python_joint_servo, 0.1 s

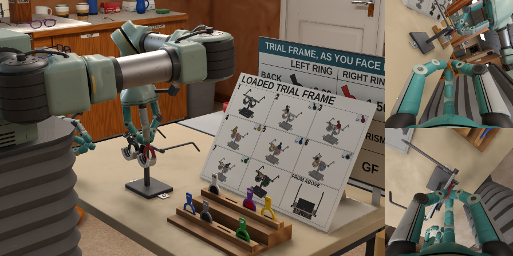R joints 94 19 -92 112 -129 117 55, 428 -53 152, 6 -12 -99, -100 0 -6, 0, tips 0 -10 146, 6 4 145, -6 4 145. L joints 16 60 -43 115 -48 44 -105, 372 123 104, 15 -98 -11, 3 -10 99, 11, tips 0 14 147, 12 -7 146, -12 -7 146. Torso joints 406. Base. Camera -440 -1166 633, 64 70 -31, 74 -68 0
right.servo_j([1.641, 0.328, -1.599, 1.960, -2.253, 2.039, 0.954])
right.gripper.move(0.000)
right.move_thumb(0.000, -0.010, 0.146)
right.move_index(0.006, 0.004, 0.145)
right.move_middle(-0.006, 0.004, 0.145)
left.servo_j([0.281, 1.051, -0.756, 2.014, -0.840, 0.760, -1.836])
left.gripper.move(0.011)
left.move_thumb(0.000, 0.014, 0.147)
left.move_index(0.012, -0.007, 0.146)
left.move_middle(-0.012, -0.007, 0.146)
torso.move(0.406)
base.move(0.000, 0.000, 0.000)

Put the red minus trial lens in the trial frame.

right.servo_j([1.633, 0.327, -1.603, 1.960, -2.260, 2.034, 0.958])
right.move_thumb(0.000, 0.003, 0.139)
right.move_index(-0.009, -0.005, 0.136)
right.move_middle(0.009, -0.005, 0.136)
left.gripper.move(0.012)
left.move_thumb(0.000, 0.014, 0.146)
